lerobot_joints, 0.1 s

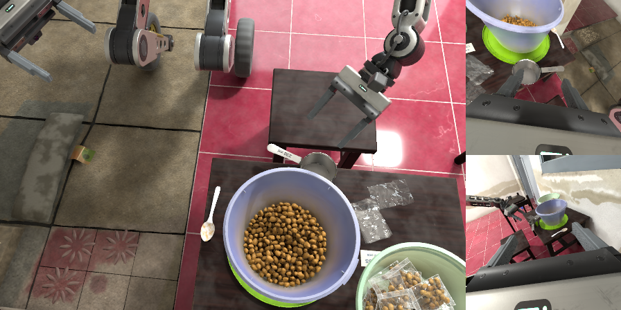R joints 20 33 -7 126 -96 64 -23, 426 -88 669, 39 89 -25, 91 -41 -3, 110. L joints 91 90 -117 95 -35 36 -74, 439 400 489, 54 -55 -64, -67 -74 8, 76. Torso joints 7. Camera 833 256 1176, -42 -6 -91, -10 99 -2
{"right_j1.pos": 20.3, "right_j2.pos": 33.2, "right_j3.pos": -7.5, "right_j4.pos": 126.2, "right_j5.pos": -96.2, "right_j6.pos": 64.5, "right_j7.pos": -23.1, "right_grip.pos": 100, "left_j1.pos": 90.9, "left_j2.pos": 89.8, "left_j3.pos": -117.4, "left_j4.pos": 94.9, "left_j5.pos": -34.8, "left_j6.pos": 35.8, "left_j7.pos": -74.5, "left_grip.pos": 69, "t1.pos": 6.8}

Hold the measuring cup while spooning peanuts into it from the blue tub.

{"right_j1.pos": 20.4, "right_j2.pos": 33.2, "right_j3.pos": -7.5, "right_j4.pos": 126.2, "right_j5.pos": -96.2, "right_j6.pos": 64.5, "right_j7.pos": -23.0, "right_grip.pos": 100, "left_j1.pos": 91.8, "left_j2.pos": 90.6, "left_j3.pos": -114.4, "left_j4.pos": 104.7, "left_j5.pos": -53.2, "left_j6.pos": 32.8, "left_j7.pos": -50.7, "left_grip.pos": 64, "t1.pos": 6.7}
